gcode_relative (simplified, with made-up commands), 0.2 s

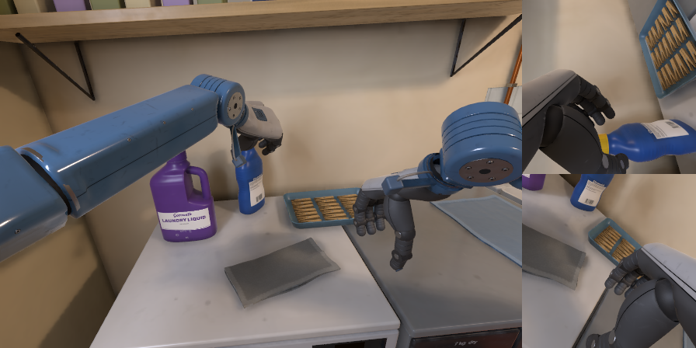R 619 4 119, 1 0 -100, 99 13 1, 85, tips 22 13 177, 30 120 178, 5 120 178, -18 121 173, -39 124 155. L 901 251 244, 69 25 -68, -41 91 -8, 65, tips 21 -24 176, 30 -109 178, 5 -110 178, -18 -110 173, -39 -113 155. Camera 206 256 471, 92 -4 -39, -6 -100 -6

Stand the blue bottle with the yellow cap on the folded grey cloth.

T1 G91 G1 X0.3 Y0.1 Z0.0 A0.0 B0.0 C0.0 S85.9
T2 G91 G1 X32.3 Y-5.0 Z20.0 A3.7 B-2.7 C-4.4 S68.0
T2 M100 (thumb) 0.0 0.9 0.0
T2 M100 (index) 0.0 -1.5 0.0
T2 M100 (middle) 0.0 -1.6 0.0
T2 M100 (ring) 0.0 -1.5 0.0
T2 M100 (little) -0.2 -1.6 0.0
